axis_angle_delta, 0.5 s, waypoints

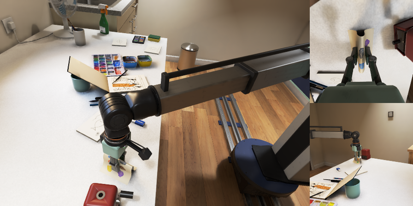R 935 468 35, 0 0 -100, 35 94 0, 19. Camera 844 788 564, -1 -77 -63, -99 -7 9

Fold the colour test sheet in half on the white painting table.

position: 0.0 0.0 1.0; rotation: -0.16 0.04 0.99 0.3; gripper: 0.0
